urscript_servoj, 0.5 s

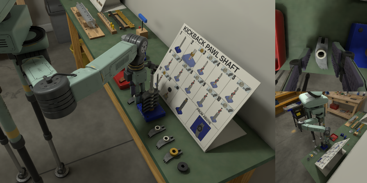R joints 71 104 -85 125 -76 86 27, 609 -46 25, 0 0 -100, 45 -89 0, 44. Torso joints 619. Base. Camera 545 -843 761, 7 74 -67, 100 -9 0
servoj([1.2455, 1.8180, -1.4825, 2.1901, -1.3181, 1.4947, 0.4759])
rq_move(162)
set_torso([0.619])
set_base([0.000, 0.000, 0.0000])

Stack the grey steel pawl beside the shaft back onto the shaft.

servoj([1.2441, 1.8113, -1.4966, 2.1938, -1.3318, 1.4859, 0.4785])
rq_move(202)
set_base([0.000, 0.000, -0.0001])
